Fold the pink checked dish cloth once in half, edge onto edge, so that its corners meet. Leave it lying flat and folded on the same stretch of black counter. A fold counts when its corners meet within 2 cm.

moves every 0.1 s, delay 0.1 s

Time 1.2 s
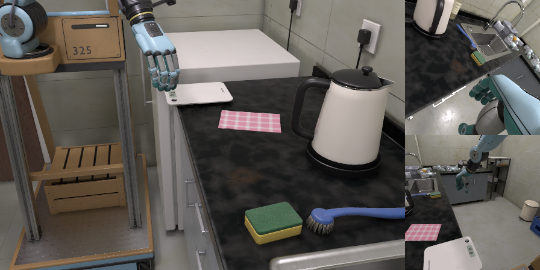C529 R476581466496600502567504426050t515516624i521580625m504582625r488579622l473581609e406467536

R546523543501479501500t500500501m500496500l500501500
R545524543501478501500t501511499i500495500m500499500l500493500
R544527541502478500500t502524495i500489498m500496499l500494500
R543529541502478500500t500503500i500498500m500499500l500499500
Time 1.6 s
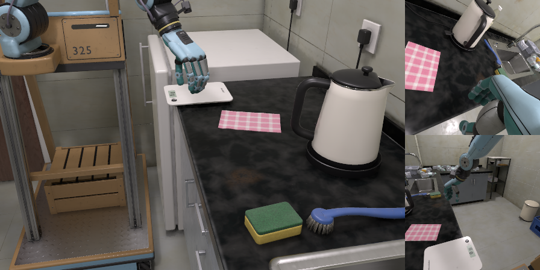C529 R492590480494600501583506445040t516521624i521575625m504578625r488577622l473581610e412470531

R541534539502478500500t499492501i500503500l500499500
R540537538501479501500i500507501
R536540534501480501500
R531541530501481500500
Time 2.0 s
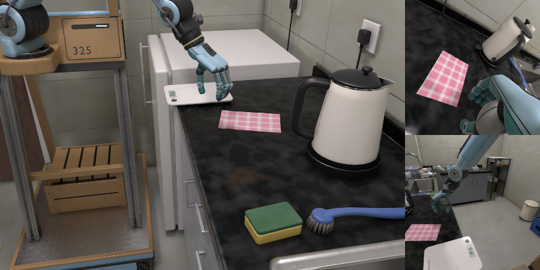C529 R507602494492600501595508468042t515519624i521576625m504576625r488577622l472579610e421477523

R524538522502485500500
R517532516501490500500
R510523510501495500500
hold
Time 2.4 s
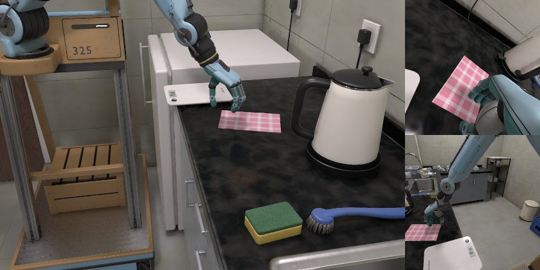C529 R515614501491600501598509485044t515518624i521576625m504576625r488577622l472579610e430488515

hold
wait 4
R499498501
hold
hold
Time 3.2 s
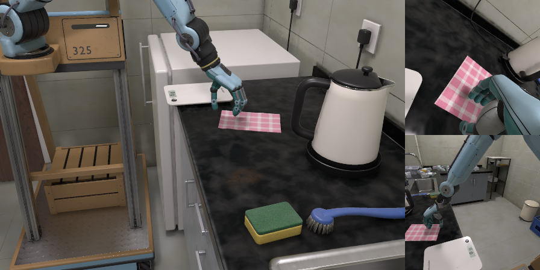C529 R516617502491600501599509486044t515518624i521576625m504576625r488577622l472579610e432490513

hold
R498501501
R498510502
R497519502500499499500
R497522502
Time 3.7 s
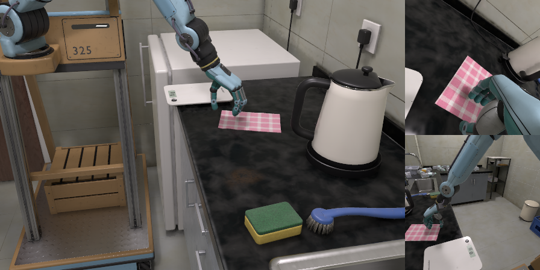C529 R516617502491600501599509486044t515518624i521576625m504576625r488577622l472579610e432490513

R498518501
R499511501
R499507501
R498505501
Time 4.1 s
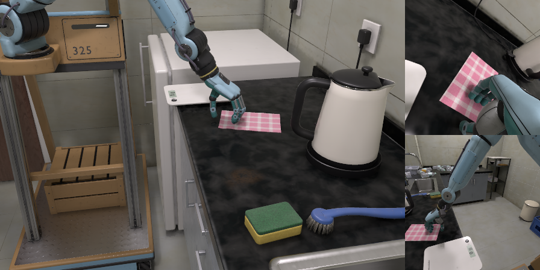C529 R515623503492600501599508487043t515518624i521575625m504576625r488577622l472579610e435494511

R498503501m500501501
R498502501i500502501
R498501501
Ri500503501
hold
Rm500501501
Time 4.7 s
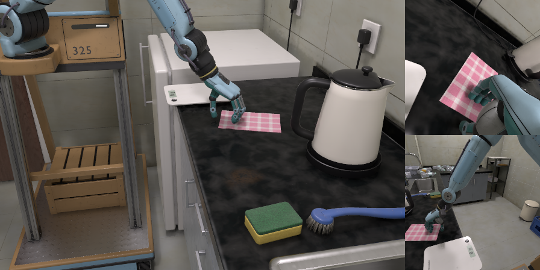C529 R515623503493600501599507487043t515517624i521575625m504576625r488577622l472579610e434494511

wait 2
R493502499500499502500
R487501496500497503500i501503500m500502500
R480501494500495503500
R476501492500494502500m500501500
R473501491500494501500
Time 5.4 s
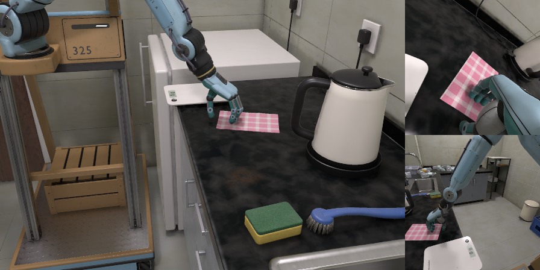C529 R512623502491600501599509489046t515517624i522579626m504578626r488577622l472579610e433493508

R471501490500493501500i500499500m500499500
R469501490500492501500i499498500
R467501489500491501500
R467501489500492501500i499497500m500499500
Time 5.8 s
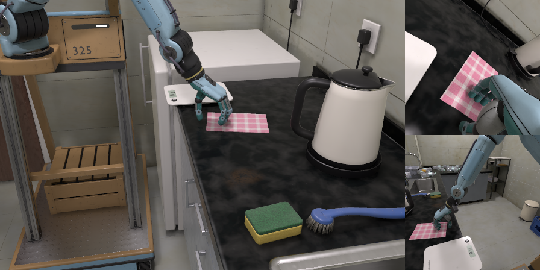C529 R503623498491600500600509497046t515517624i522579625m504577625r488577622l472579610e426491499

R466501488501492500500
R466503489501492494500
R465506488502492486500i500498500
R466507489503492481500m499499500
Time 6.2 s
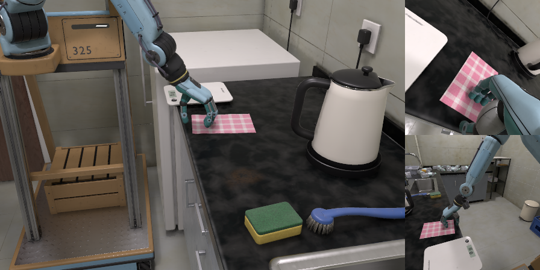C529 R493623494493600499599507507044t515517624i521577625m504577625r488577622l472579610e416491487

R468508490503493478500
R472508492504494477500
R477507493504495477500
R484503496505497478500
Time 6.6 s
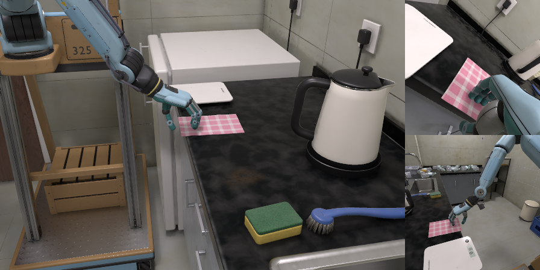C529 R483625491518598502597482516044t515517624i521576625m503577625r488577622l472579610e398501464

R491500498505498479500m501498500
R498499500504500479500
R501502501504500480500i500501500m501500500
R503504501504500480500m500501500
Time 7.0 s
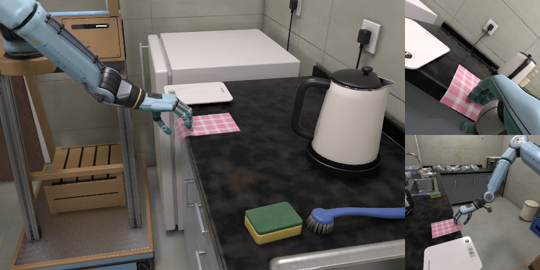C529 R480626490542590508589457517043t515517624i521575625m504576625r488577622l472579610e381519447

R505506501504500480500
R506505502504500479500
R506506503504500480500e476569484
R504504502503500486500e481551490
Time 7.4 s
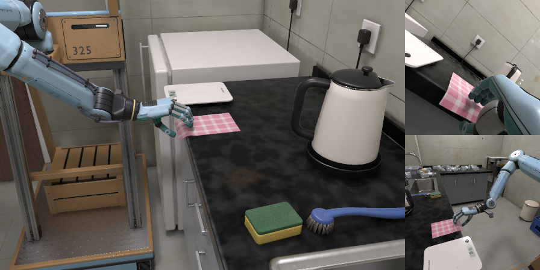C529 R483627490562578512576437514044t515517624i521576625m504576625r488577622l472579610e372540439

hold
hold
hold
hold
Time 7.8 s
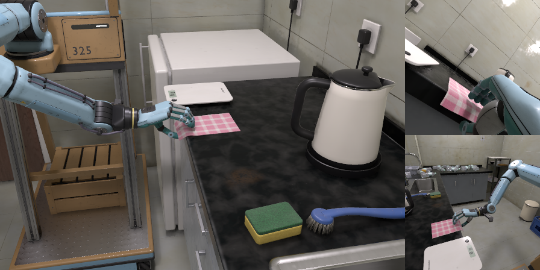C529 R484628491571569514568428513044t515517624i521576625m504576625r488577622l472579610e368553436

hold
hold
R501499501
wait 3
R499499501499500499500t500502500i500498500m500498500r500498500
R498499500t500505500i500495500m500495500r500495500l500497500
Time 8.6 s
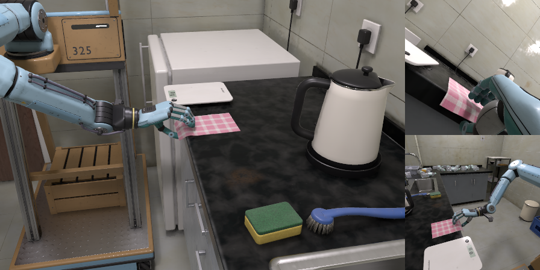C529 R484628491571569514568428512044t515517624i521576625m504576625r488577622l472579610e368553436

R497498500r500495500
R497498500500500499500t500505500i500495500m500495500r500495500l500497500
Rt500504500i500495500m500495500r500495500l500496500
R498498501t500504500i500495500m500495500r500495500
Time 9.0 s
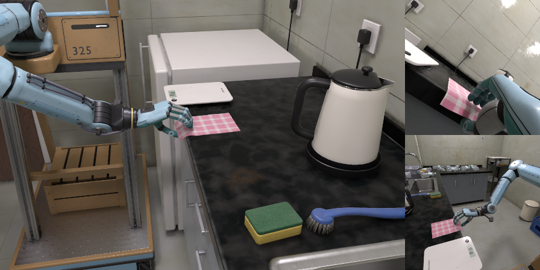C529 R483628490572568513567427513033t515522624i521570625m504571625r488571622l472576610e367553436

R498498501t500504500i500495500m500495500r500495500l500496500
R497497500t500505500i500495500m500495500r500495500l500496500
Rt500505500i500495500m500495500r500495500l500496500
R497498500t500505500i500495500m500495500r500495500l500495500
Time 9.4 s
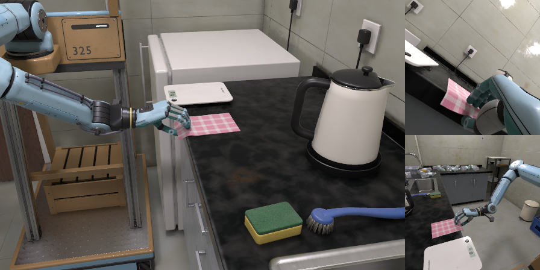C529 R483627490572568513567427513022t515527625i521564625m504564625r488565622l472571610e366553436

R498498501t500505500i500495500m500495500r500495500l500495500
R497498501t500505500i500495500m500495500r500495500l500494500
R498497501t500505500i500494500m500495500r500495500l500494500
R497498500t500505500i500494500m500495500r500495500l500494500
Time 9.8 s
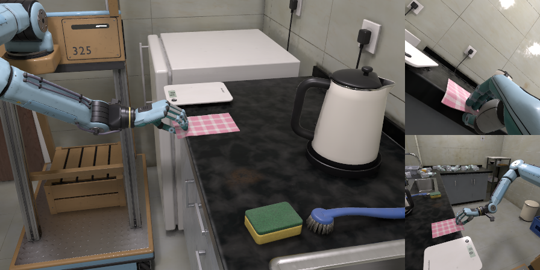C529 R482627490572568513567427513010t515533625i521559626m504559626r488559622l472564610e365552436

R498498500t500505500i500493500m500494500r500495500l500494500
Rt500505500i500493499m500494500r500494500l500494500
Rt500505500i500491498m500493499r500494500l501494500
R500499501500500501500t500505500m500492499r500494500l501494500
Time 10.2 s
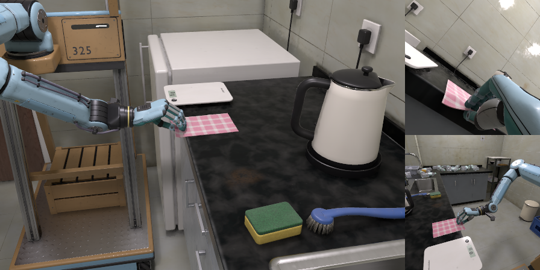C529 R481626490572568513567427513001t515539625i521554627m504555627r488553622l472557610e365552436

R502492501499500505500t500507499i500495498m500497498r500495500l500494499
R505483502498500511500t500507499i500497499l500495499
R510472503497500516500t500506498i499495499m501495498
R514466504496500520500t501513495i499492497m501495498
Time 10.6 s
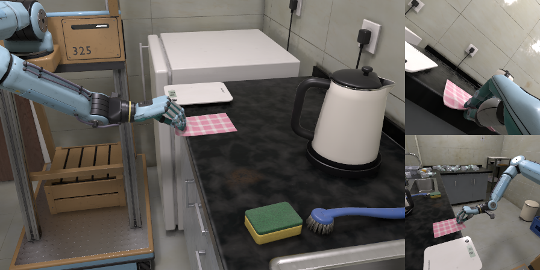C529 R482623490567573513572432514000t514539626i521551626m504552625r488547622l472550609e367546437

R518465505495501523500t502518493i499488496m501493498
R521467506496501522500t503520492i499487495m500494497
R516476505497501516500m500494497
Rm500494497
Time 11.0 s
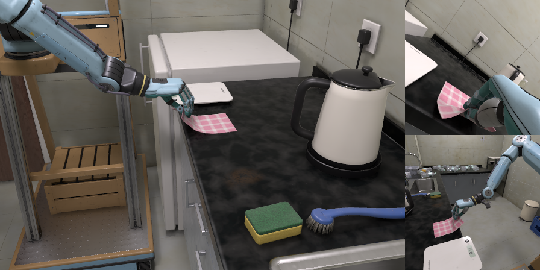C529 R488613491546588509587453516000t514541625i522549625m504550626r488547622l472549609e379515449

R502495501499500503500
hold
hold
R508492502498499507500
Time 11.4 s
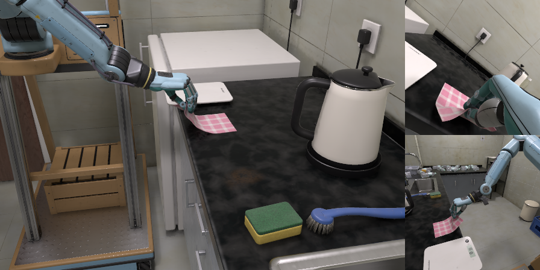C529 R489611491542590508589457516000t514541625i523549625m504550626r488547622l472549609e383507454

R517485504496499515500
R525480507495498521500
R527482508495499523500
R527487508495499524500
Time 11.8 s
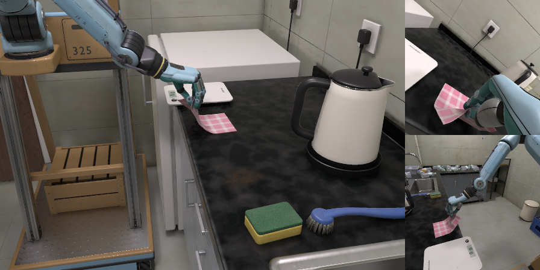C529 R494607492526596505594473519000t514541625i523549625m504550626r488547622l472549609e390498463

R527493509494499524500
R527500508494499523500
R527505508494499523500
R525510507494499523500
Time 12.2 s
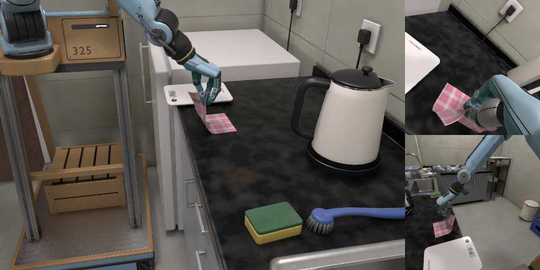C529 R502606495498600499598502521000t514542625i523549625m504550626r488547622l472549609e405488481

R524514507494499523500
R522518506494499523500
R520521506494499523500
R518522506494498523500
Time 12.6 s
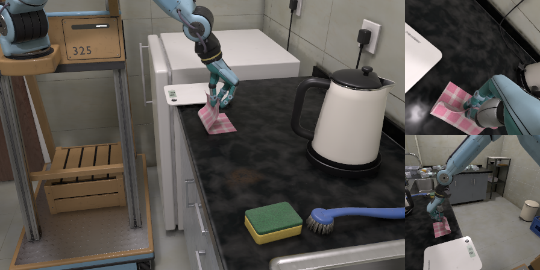C529 R509611496471595493593530522000t514542625i523549625m504550626r488547622l472549609e423492494

R516522505494498523500
R514520504494498523500
R512518504494499522500
R507511503496499516500
